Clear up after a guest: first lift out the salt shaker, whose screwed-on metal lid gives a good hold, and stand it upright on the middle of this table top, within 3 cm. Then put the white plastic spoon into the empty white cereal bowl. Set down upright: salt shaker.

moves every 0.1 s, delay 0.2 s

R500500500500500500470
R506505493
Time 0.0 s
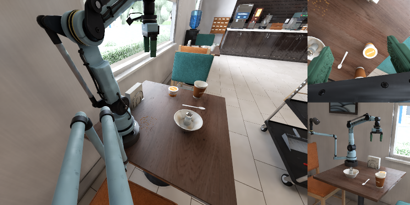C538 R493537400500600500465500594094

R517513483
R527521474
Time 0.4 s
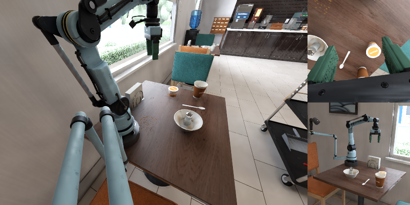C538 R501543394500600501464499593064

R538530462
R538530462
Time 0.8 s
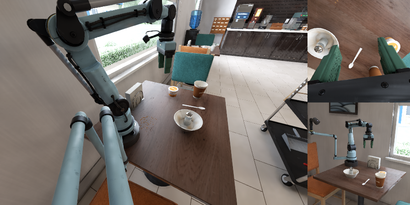C538 R516556379500600501464499593064

R538530462
R538530463
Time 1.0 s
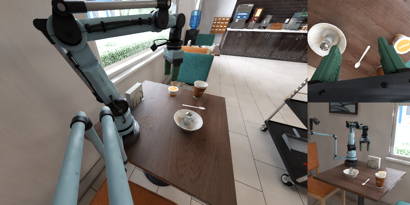C538 R527564369499600501464499593064

R538530462
R535532465
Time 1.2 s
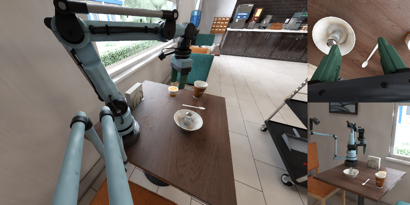C538 R535571361499600501464499593064

R531535469
R523535478
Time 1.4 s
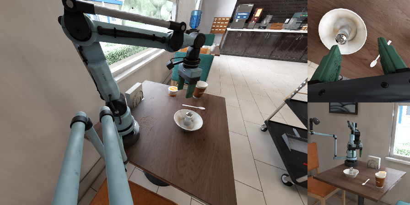C538 R542578354500600501464499593064

R513533488
R506525495
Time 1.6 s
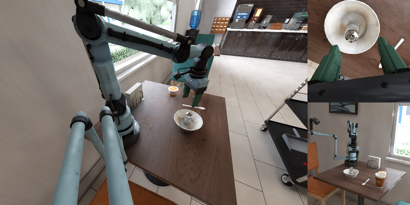C538 R546585350500600501464499593064

hold
hold
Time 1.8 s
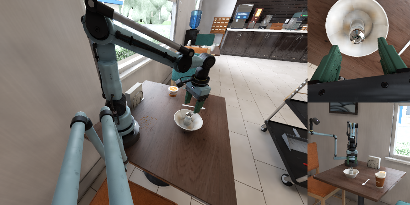C538 R547589349500600501464499593064

hold
R500500500
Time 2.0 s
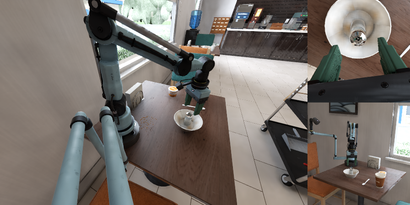C538 R547590349500600500464500593064

R500503500
R499515499
R498525499
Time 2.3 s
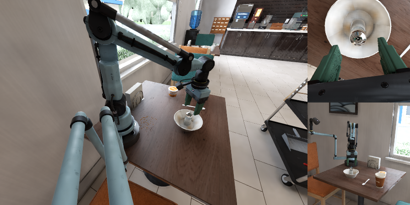C538 R547590349500600500464500593064

R498526499
R498520499
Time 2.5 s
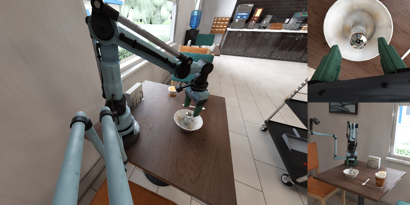C538 R547596349500600500464500593064

R499510500
R500503500
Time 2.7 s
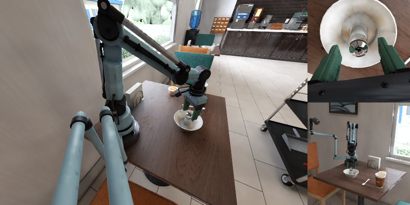C538 R546600349500600500464500593064

hold
hold
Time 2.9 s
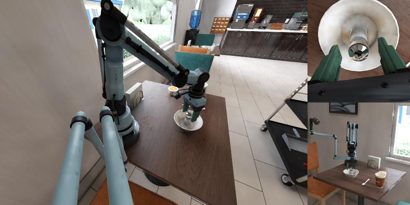C538 R546601349500600500464500593064

R500500500500500500460
R500500500500500500460
R500500500500500500460
hold
R499500500500500500460
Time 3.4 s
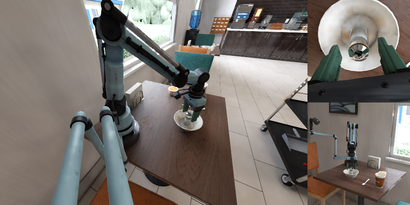C538 R546601349500600500464500593064

R499500500500500500460
R500500500500500500467
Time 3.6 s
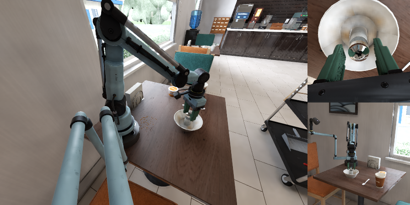C538 R546601349500600500464500593036

hold
hold
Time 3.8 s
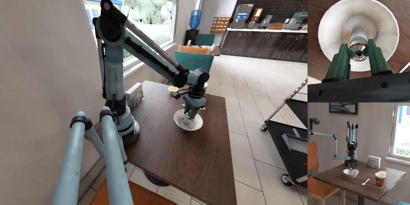C538 R546601349500600500464500593033

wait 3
R499486501
R497472503
R489464511
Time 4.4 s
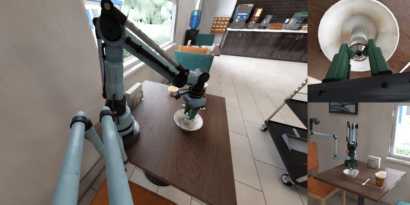C538 R546600349500600500464500593033

R480464520
R471473529
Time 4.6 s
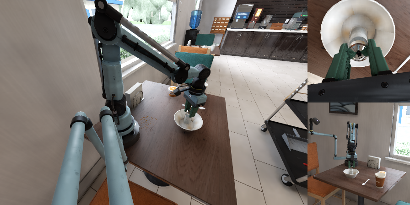C538 R545593350500600500464500593033

R465485535
R462497538
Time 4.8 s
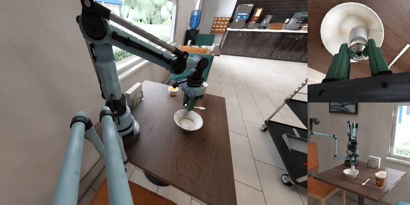C538 R540586355500600500464500593033

R464508536
R472521527
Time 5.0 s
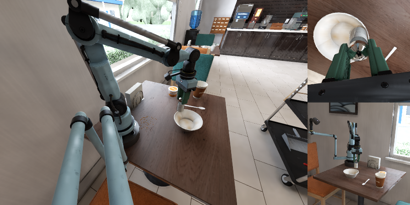C538 R532583362501600500464500593033

R483531517
R492532509
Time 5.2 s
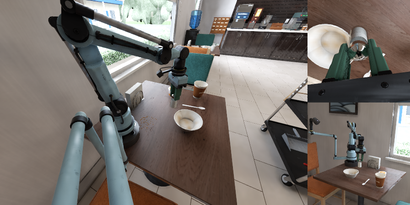C538 R524586370501600500464500593033

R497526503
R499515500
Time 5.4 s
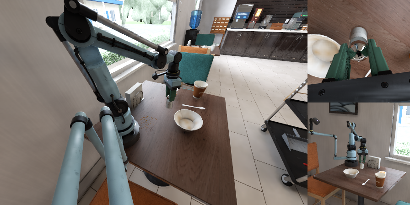C538 R521593372500600500464500593033

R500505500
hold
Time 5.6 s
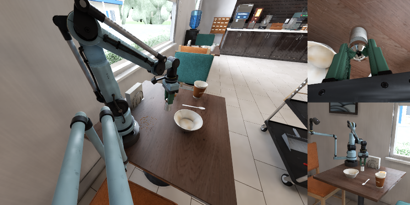C538 R521598373500600500464500593033

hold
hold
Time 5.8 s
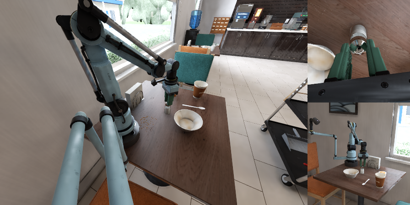C538 R521598373500600500464500593012

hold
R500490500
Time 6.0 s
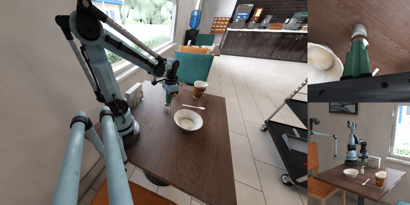C538 R521598373500600500464500593000

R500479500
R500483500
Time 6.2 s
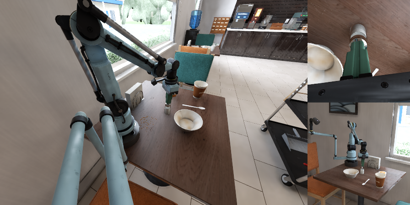C538 R521598373500600500464500593000

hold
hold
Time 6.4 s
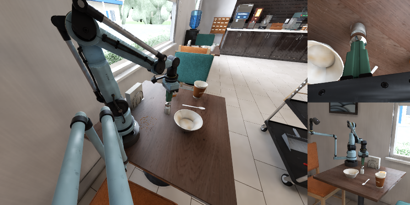C538 R521593373500600500464500593000

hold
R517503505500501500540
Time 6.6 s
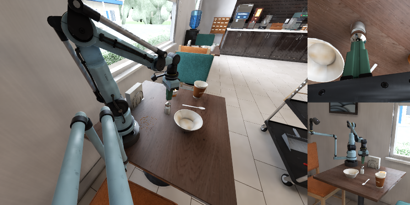C538 R521592373500600500464500593000

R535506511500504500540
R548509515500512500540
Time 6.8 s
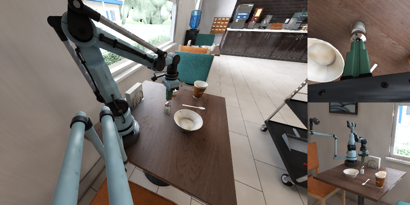C538 R526593374500600500465500594000

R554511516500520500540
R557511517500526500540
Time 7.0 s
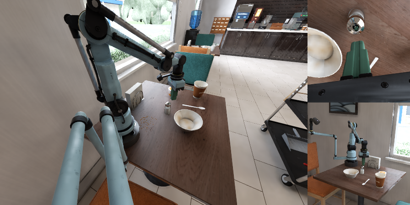C538 R537595378500600500476500597000

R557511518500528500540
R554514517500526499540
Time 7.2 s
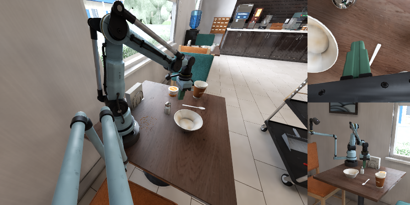C538 R546597381499600500490500600000

R549517515500523499540
R534522510500516499540
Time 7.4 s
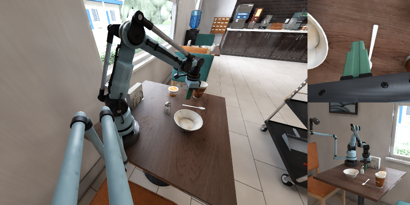C538 R557600385499600500510500600005

R520525506500509499531
R509516503500504499500
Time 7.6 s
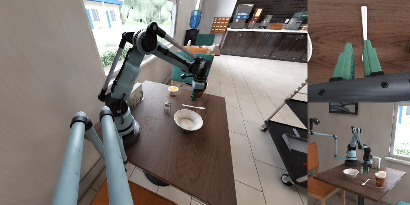C538 R565605387499600500523500597034

R503505501
hold
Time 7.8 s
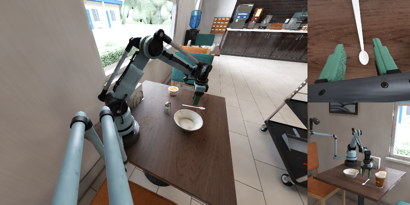C538 R568609388500600500526500597050

hold
R500514501500501500500
R500528501500502500500
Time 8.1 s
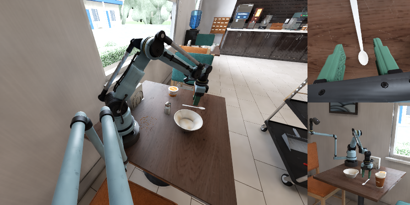C538 R568609388500600500526500596050

R500527501
R500519501
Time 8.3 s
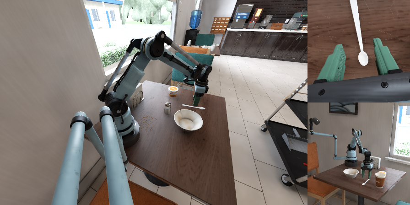C538 R568613388500600500527500596050

R500510501
hold
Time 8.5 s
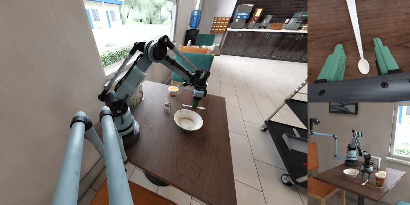C538 R568618388500600500528500596050

hold
hold
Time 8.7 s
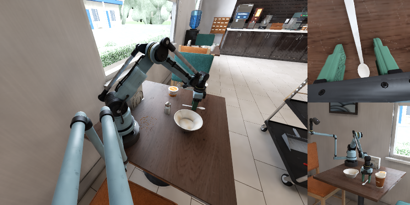C538 R568620388500600500528500596050

R500500500500500500460
R500500500500500500460
R500500500500500500460
R500500500500500500464
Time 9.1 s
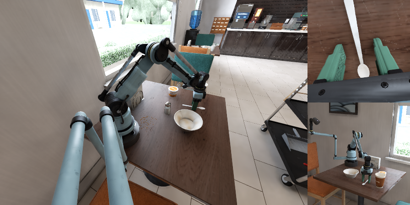C538 R568620388500600500528500596050

hold
hold
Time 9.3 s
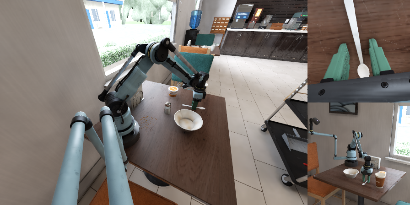C538 R568620388500600500528500596022

hold
hold
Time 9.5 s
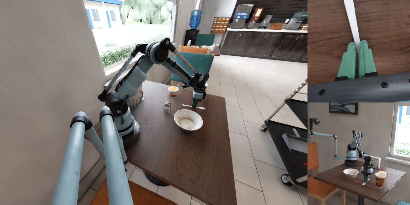C538 R568620388500600500528500596008

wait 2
R500484499
R498468497501500501500
R490460488502500505500
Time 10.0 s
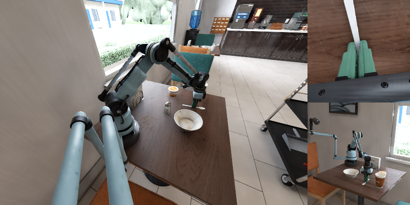C538 R568617388500600500528500596008

R482458478503500509500
R473467467503500511500
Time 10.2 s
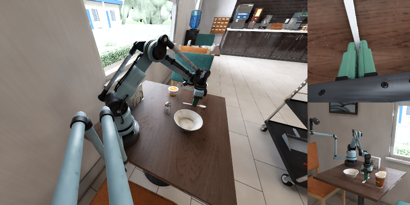C538 R567611387499600501528500596008

R467479459503500512500
R464486455504500513500
